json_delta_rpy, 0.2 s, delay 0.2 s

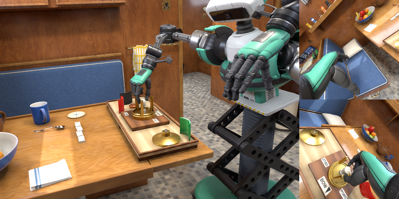R 493 -152 125, -1 -1 -100, 89 45 -1, 18, tips 15 24 124, 15 70 126, 6 43 72, -10 41 62, -22 40 57. L 410 400 301, 0 0 -100, -100 0 0, 96, tips 15 12 123, 21 -106 124, 4 -106 125, -13 -107 122, -28 -104 102. Base. Camera 807 832 471, -31 -89 -32, -94 35 -5

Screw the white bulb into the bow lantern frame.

{"right": {"position": {"x": -0.3, "y": 0.1, "z": 0.6}, "rotation": {"roll": 0.1, "pitch": -0.1, "yaw": 18.7}, "middle": {"middle_x": 0.0, "middle_y": 0.3, "middle_z": 1.4}, "ring": {"ring_x": 0.0, "ring_y": 0.1, "ring_z": 1.5}}}
